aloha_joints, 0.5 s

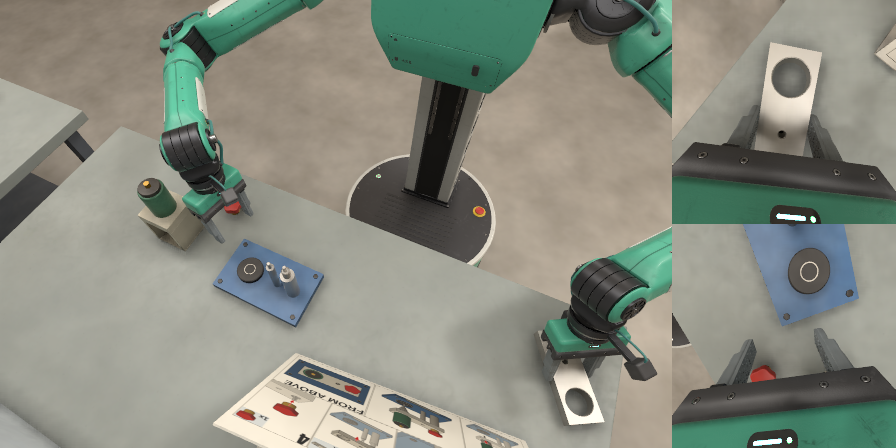R joints 55 51 -55 103 -106 90 -36, 591 -272 70, 8 18 -98, 98 -18 4, 74. L joints 42 63 -52 109 -131 83 71, 576 417 21, 31 19 -93, 51 -86 0, 58. Torso joints 605. Base. Camera 867 151 776, -44 -27 -85, -45 89 -5
[0.725, 1.094, -0.915, 1.902, -2.295, 1.442, 1.239, 0.53, 0.952, 0.882, -0.967, 1.792, -1.849, 1.563, -0.622, 0.67, 0.605, 0.000, 0.000, 0.000]

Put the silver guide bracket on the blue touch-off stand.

[0.725, 1.093, -0.916, 1.901, -2.296, 1.442, 1.240, 0.43, 0.961, 0.964, -1.019, 1.851, -1.846, 1.626, -0.944, 0.67, 0.605, 0.000, 0.000, 0.000]
